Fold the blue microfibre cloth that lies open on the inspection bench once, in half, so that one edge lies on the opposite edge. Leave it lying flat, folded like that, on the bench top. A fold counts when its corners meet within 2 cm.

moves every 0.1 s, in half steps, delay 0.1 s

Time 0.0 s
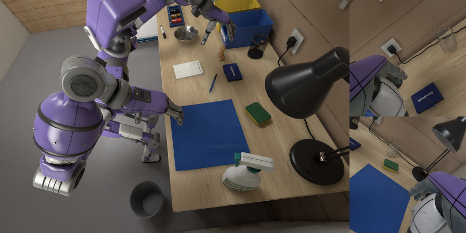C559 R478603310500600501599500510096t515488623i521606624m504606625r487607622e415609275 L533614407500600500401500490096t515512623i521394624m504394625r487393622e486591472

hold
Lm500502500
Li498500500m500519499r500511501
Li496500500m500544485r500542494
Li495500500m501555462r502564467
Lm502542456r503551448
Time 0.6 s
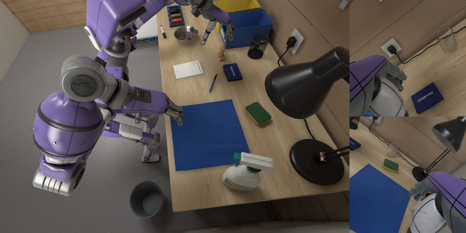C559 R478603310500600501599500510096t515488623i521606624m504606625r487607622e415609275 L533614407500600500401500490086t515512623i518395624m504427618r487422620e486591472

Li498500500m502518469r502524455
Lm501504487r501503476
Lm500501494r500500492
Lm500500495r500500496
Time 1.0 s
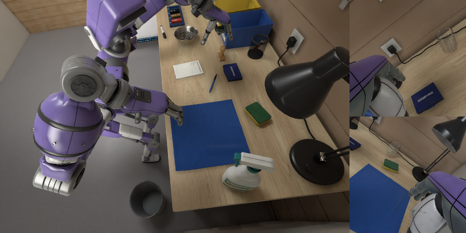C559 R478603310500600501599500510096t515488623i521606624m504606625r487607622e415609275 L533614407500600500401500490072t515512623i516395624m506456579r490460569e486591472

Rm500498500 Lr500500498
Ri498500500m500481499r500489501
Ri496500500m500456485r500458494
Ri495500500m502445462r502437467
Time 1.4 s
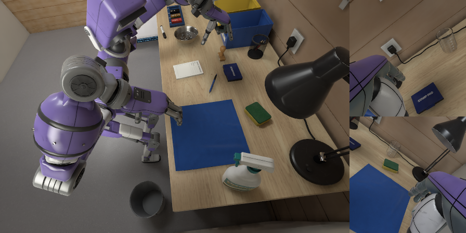C559 R478603310500600501600500510096t515488623i520606624m504594625r487600622e415609275 L533614407500600500401500490072t515512623i516395624m506456574r490460566e486591472

Rm502458456r503449447
Ri498500500m502482469r502477457
Rr501496479
Rm500499494r500499493
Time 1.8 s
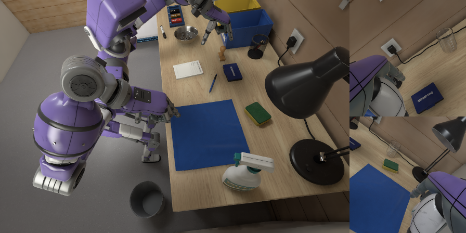C559 R478603310500600501600500510071t515488623i516604624m506544580r490540572e415609275 L533614407500600500401500490072t515512623i516395624m506456574r490460566e486591472

Ri500499500m500500495r500500495
R513510503497500500500t500506501i500494501 L501508493497500500500t500494501i500505501
R531524506496500499500t500511501i500489501 L504520482493500499500t500489501i500511501
R555542508493500499500t500512501i499485501 L506534467488500499500t500489501i500511501
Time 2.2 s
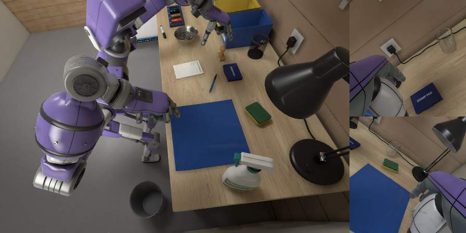C559 R480604311500600500600500510066t515491624i516601625m506544575r490540567e415609275 L533615406500600499401500490067t515509624i516398625m506456574r490460566e486591472

R573556507491500498500t500513500i500486500 L506544457488500499500t500488500i500512500
R583564504491500498500t500513500i500487500 L505548448488500499500t500487500i500513500
R586564501491498498500t500513500i500488500 L502550446487500500500t500487500i500513500
R584562497491498498500t500512500i500494500 L502548446486500499500t500492500i500507500
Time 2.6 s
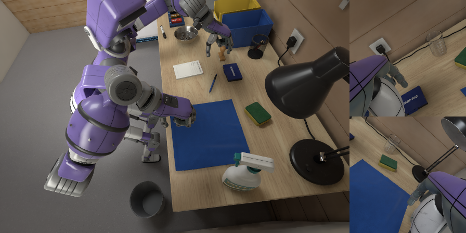C559 R495616312500600494600501510041t515507624i515583625m506544574r490540566e421610274 L535624396501600491401500490042t515493624i516415625m506456574r490460566e489597469

R587564497490500497500t500504500i500495500 L501548444487500497500t500490500i500509500m500500499r500500499
R587564493490500497500t500503500 L501550444488500499500t500499500i500502500m500501500r500499500e513524474
R586564491491500498500t500502500 L502550446488500499500t500497500i500503500r500500501
R586562488491500498500t500507499i500492499m500500499r500500499 L504550447487500497500t500496500i500506500r500500501
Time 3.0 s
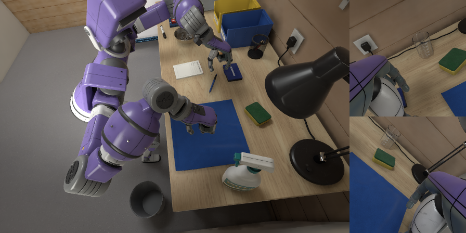C559 R512629311500599487599501510030t515515624i515577625m506544574r490540566e432613273 L535634385502598482401500490030t515485624i516423625m506457574r490460566e492603464

R584562487490500497500t500501500i499500500m501500500 L505550448487500497500t501483497i501518497m500500497r500500498
R586564484490500497500t500506499i500494499m500500499 L507552449487500500500t500498500i500502500m500499500r500500499
R585564483491500495500t500498501i500503501m500500501 L513552451487500500500t499503500i499494500
R583564482492500497500 L518554458487500497500t499508501r500500501
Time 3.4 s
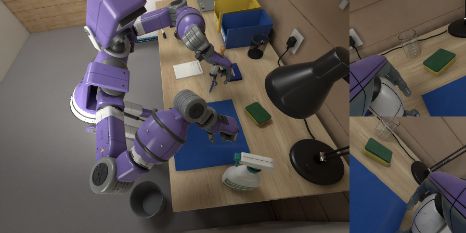C559 R529642308501598481599501510023t515520624i515572625m506544574r490540566e445620275 L537644374502596473401500489017t516477624i516432624m506457573r490460565e494610458

R585566480490500497500 L523560462487500497500
R576560481t500499500 L527554473491500498500e503530487
R562552483 L526544483e501522488
R548540484498500499500 L525532491498500499500e501518493
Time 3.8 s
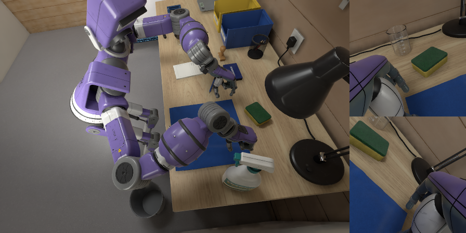C559 R545654304502597477599501510027t515517625i515576626m506544575r490540566e456629279 L542655367503594467401500490027t515482624i515424625m506456574r490460566e496618454

R534528489 L518524496
R521516493 L513514500
hold
hold
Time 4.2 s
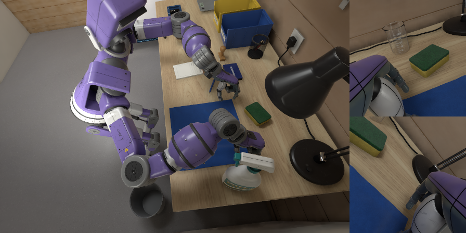C559 R552660302502597476599500510027t515517625i515576626m506544575r490540566e461633281 L545660366504594466401500490028t515483624i515424625m506456574r490460566e496621452

R498502499 L498502499
R491514495 L495514493
R484526495 L489526489
R487528494 L489528489
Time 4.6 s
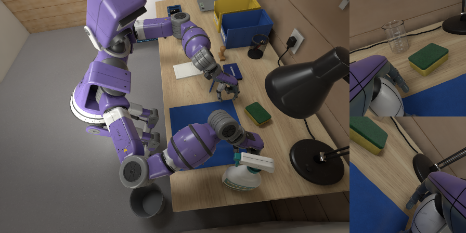C559 R550662302502597476599500510027t515517625i515576626m506544575r490540566e460633281 L544662365504594466401500490028t515483624i515424625m506456574r490460566e496622452

R494522498 L495522496
R500516500 L500518500
R502512501 L502512501
R500506500
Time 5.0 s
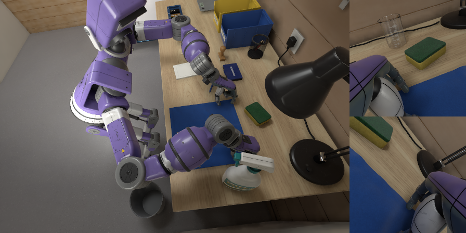C559 R549666301502597476599500510028t515517625i515576626m506544575r490540566e457632279 L543666364504594466401500490028t515483624i515424625m506456574r490460566e496625451

R500504500
Ri500501500 Li500500501
hold
Rt500503500i500498500 Lt500497500i500502500
Rt500507499i500493499m500500499 Lt500496500i500504500
Rt501513498i501487498m500500497r500500497 Lt501489499i501510499m500500498r500500498
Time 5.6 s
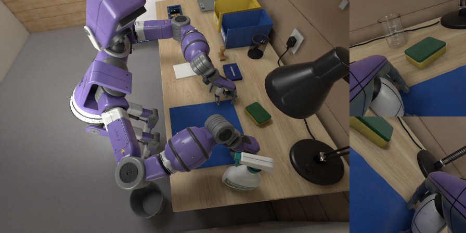C559 R549666301503597476599500510027t515518624i515575626m506544575r490540566e457632279 L543666364504594466401500490026t515482624i515425625m506456574r490460566e496625451

Rt502518496i502482496 Lt501483497i502516497m500500497r500500497
Ri502486497m500500497r500500497 Lt501482496i502517496m500500497
Rt501510498i501490498m500500497r500500497 Lt500486497i501513497m500500497r500500497
Rt500506499m500500497 Lm500500497r500500497
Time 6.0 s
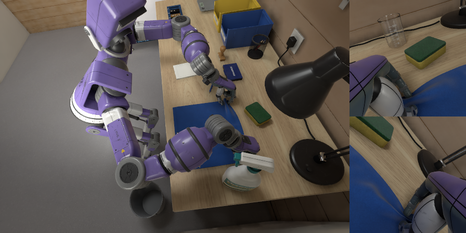C559 R549666301502597476599500510001t516535621i517558622m506544571r490540562e457632279 L543666364504594466401500490001t516465621i517441622m506456571r490460563e496625451

Rt500506499i500495499m500500497r500500497 Lt500495499i500505499m500500497
Rt500506499i500495499m500500497r500501497 Lt500494499i500506499m500500497r500499497
Rt501507498i501493498m500500497 Lt500492498i501507498m500500497
Rt500508498i501492498m500500497r500501498 Li501508498m500500497r500499497
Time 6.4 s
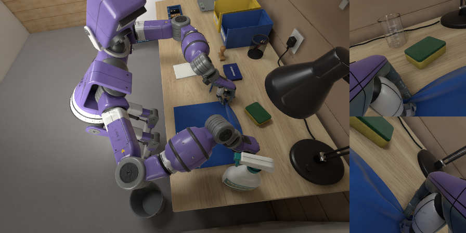C559 R549666302502597476599500510000t516537622i516556623m506544567r490541559e457632279 L543666364504594466401500490000t516462622i516444623m506456567r490459559e496625451

Rt501509498i502491497m500500497r500501498 Lt501490497i502509497m500500497
Rm500501498 Lm500500497r500499498
Rt501510497i502490497m500501498r500501499 Li502510497m500499498
Rt500510497r500501499 Lt500489497r500499499
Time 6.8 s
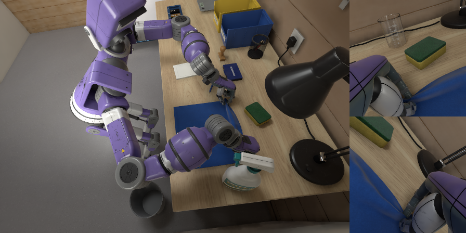C559 R549666301502597476599500510000t516538622i517555623m506544563r490542556e457632279 L543666364504594466401500490000t516462622i517444623m506456563r490458556e496625451

Rt500511497i501489496
Ri501489496 Lt500488496i501511496
Rt500512496i501488495
Rt501512496 Lt500488496
Li502512496
hold
L500500500
R498492499 L498492499t500487495i501513495
R496480499 L496480499t500486495
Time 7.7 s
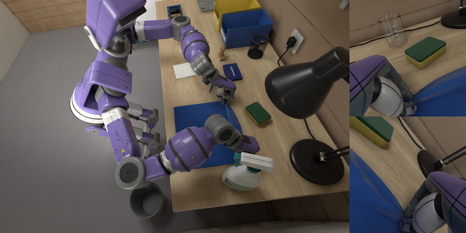C559 R549666302502597476599500510000t516538623i516555624m507545563r490543556e457632279 L543666364504594466401500490000t516462623i518445624m506455563r490457556e496625451

R492468497 L490466500
R488464496 L488462503e499474507
R491474495 L492476501
L497492500
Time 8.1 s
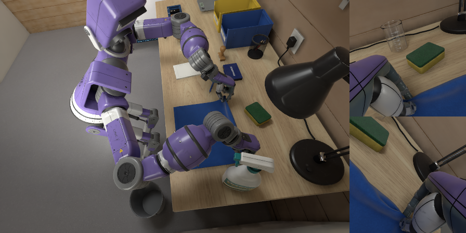C559 R547660301503597476599500510000t516539623i516555624m507545563r490543556e456631279 L541660364504594466401500490000t516462623i516445624m506455563r490457556e496622452

L500500500
hold
hold
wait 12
R490480500499500502500 L490482503499500502500
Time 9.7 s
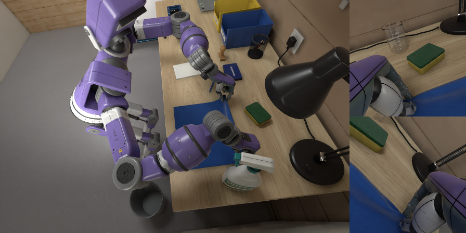C559 R547659301502597476599500510000t516539623i516555624m507545563r490543556e456630279 L541659364504594466401500490000t516462623i516445624m506455563r490457556e496620452

R480460500499500504500 L479462504499500504500
R463450499499500507500 L462450503499500507500
R450454496498500509500 L448454498500502510500
R439466493499500512500 L438466494500500510500e498474499
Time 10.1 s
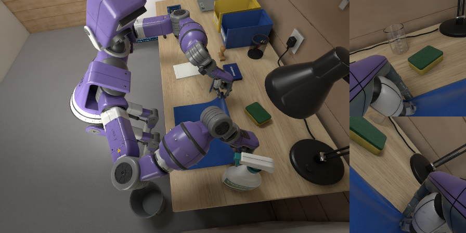C559 R543653301500597476599503510000t516539623i516555624m507545563r490543556e455628278 L537653365501594465401497490000t516462623i516445624m506455563r490457556e496618453

R432476492500502513500 L431476494500500513500e498476499
R422488492499502514500 L421488494499500514500
R415502492498500516500 L415500492499500517500
R417516493499500517500 L417514493499500517500
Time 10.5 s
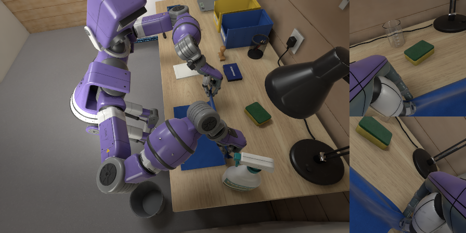C559 R529648299492596475599510510000t516539623i516555624m507545563r490543556e447622275 L523648364494593465401489490000t515462623i516445624m506455563r490457556e496614453

R425528495500500516500 L425526495499502514500
R438538494500500513500e443464498 L438538494499502512500
R448544495500500510500 L450544496500500510500
R462544496501500508500 L464544497
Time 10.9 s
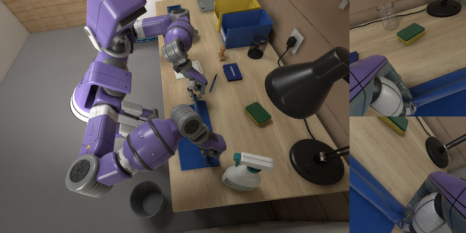C559 R514652298483595473597520510000t516539623i516555624m507545563r490543556e433612273 L507652362484592464403480490000t515462623i516445624m506455563r490457556e496617451

R475542496 L476540499501500506500
R488534499500500503500 L486534499e500512500
R496524499 L494524498
R498514499 L500512500
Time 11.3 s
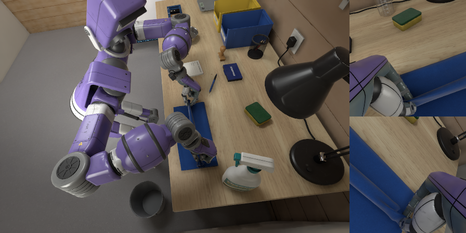C559 R508661297479594473597524510000t516539623i516555624m507545563r490543556e427609274 L501661361481591464404476490000t515462623i516445624m506455563r490457556e496622451

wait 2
R500500500
Ri502488496
R497496500499500504500t500507497i501492497m500500502r500499502 L497496500499500504500t501491497i502508497m500500502r500501502
R497490500499500507500t499499500i500501500m500499507r500499505 L497490500499500507500t500499500i500500499m500501504r500502506
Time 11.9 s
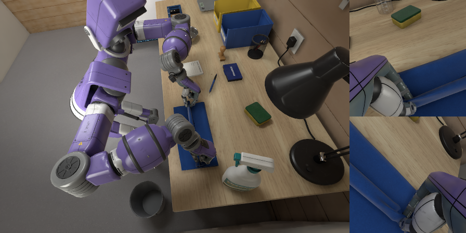C559 R508662297479594474597524510000t516539623i516555624m507545563r490543556e427609274 L501662361481591464404476490000t515462623i516445624m506455563r490457556e496622451

R502486501499500512500t499491501i499510501r500500507 L501486498499500512500t500509501i499491501m500503508r500501507
R505484504499500514500t499493501i499508501m500499509r500500507 L504484495500500513500t499506501i498493501m500501509r500500507
R512484507500500513500t499488501i498512501r500499505 L512484494499500512500t499512501i498488501r500501505
R520488510500500510500t500495501i499504501r500498504 L521486493498500509500t500504500i499496500
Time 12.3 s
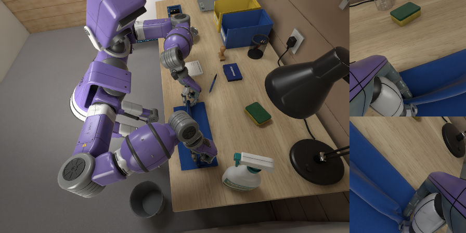C559 R507660297472592473595531510005t515532624i516562625m507543570r490542562e431611273 L501660361474589463406469490005t515468624i516439625m507458571r490459563e496622451

R523498513t500493500i500507500 L526498493499500507500t500507500i500493500m500500502
R519510515t500498500i500502500 L520508490t500501500i500499500
R508514509499500502500t500495500i500505500 L510516490t500506500i500495500
R495516506 L498516493
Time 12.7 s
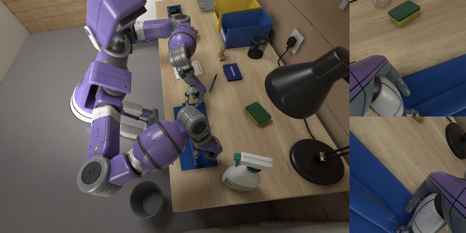C559 R511659300468591473593535510016t515525624i515569625m507543574r490540566e440617274 L505659359470588463407464490015t515475624i515431625m507457574r490460566e496622449

R478512503 L478512495
R461504497 L460504496
R448500495 L447500496i500499500
R438500494 L441500494
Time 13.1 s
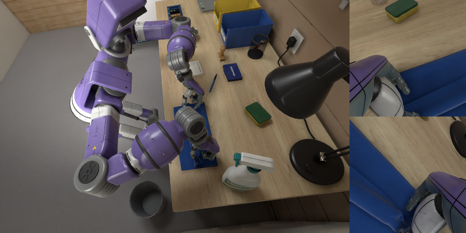C559 R507661300468590472593536509021t515522624i515572626m507543574r490540566e436614274 L501661358470588463407464490021t515479624i515428625m507457575r490460566e496624448

R437500496 L438500494e500484484
R438500494 L437500493e500458484
R438500494 L437498493e498440483
R441498494 L441498494e495436481
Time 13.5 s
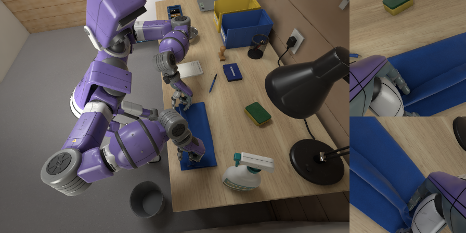C559 R495661299468591472593536509021t515522624i515572626m507543574r490540566e422604275 L489661357470588462407464490022t515479624i515428625m507457575r490460566e496620445

R451486494 L451486497
R465472496t500498500i500502500 L466472498t500502500i500498500e489432494
R480450497 L480450500e482408501
R487428497 L489428501t500503500i500497500e472394506
